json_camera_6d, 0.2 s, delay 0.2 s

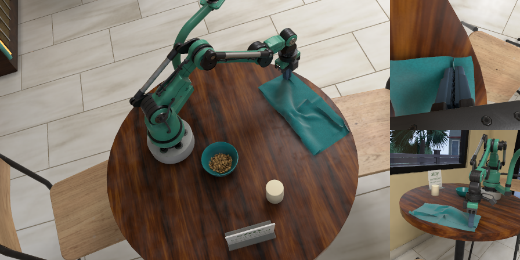R 300 -180 1341, 17 50 85, 76 -61 20, 2. Camera 1866, -17 -50 -85
{"arm": {"position": [0.300, -0.180, 1.341], "rotation": [-0.622, -0.615, 0.485, 0.763, -0.614, 0.201], "gripper": 0.002}}

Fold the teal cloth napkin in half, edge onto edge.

{"arm": {"position": [0.300, -0.181, 1.339], "rotation": [-0.622, -0.614, 0.485, 0.763, -0.614, 0.201], "gripper": 0.021}}
